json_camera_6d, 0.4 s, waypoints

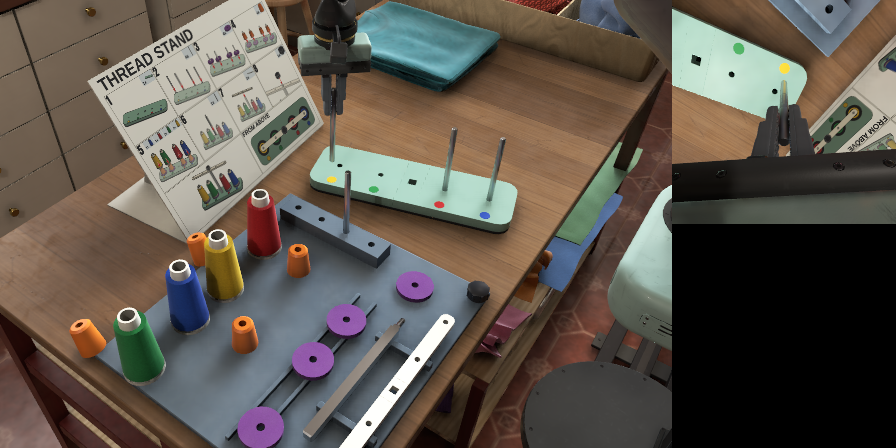R -5 -199 1081, -2 73 68, -99 9 -13, 9. Base. Camera 762, 1 -73 -68
{"arm": {"position": [-0.005, -0.199, 1.081], "rotation": [0.152, 0.674, -0.723, -0.988, 0.089, -0.125], "gripper": 0.009}, "base": [0.000, 0.000, 0.000]}

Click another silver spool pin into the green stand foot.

{"arm": {"position": [0.009, -0.210, 1.104], "rotation": [0.152, 0.675, -0.722, -0.988, 0.090, -0.124], "gripper": 0.000}, "base": [0.000, 0.000, 0.000]}
